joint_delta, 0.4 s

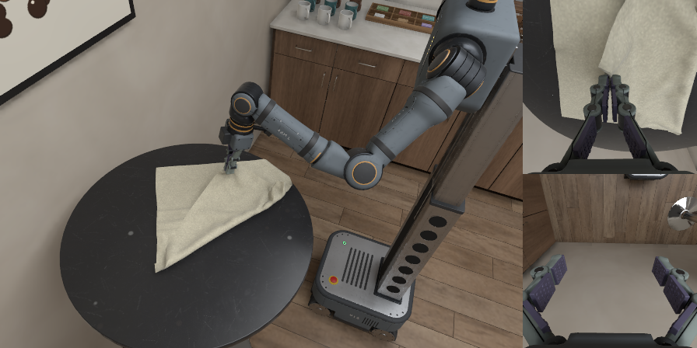R joints 4 143 112 142 -76 14, 403 -339 1416, 0 0 -100, 0 100 0, 106. L joints 26 35 90 28 -107 44, 545 428 1155, 16 11 -98, -71 70 -4, 2. Torso joints 942. Camera 223 1087 1908, 22 -65 -73, -93 -38 5

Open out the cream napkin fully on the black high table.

R499500499500500500501 L427778464957513599503
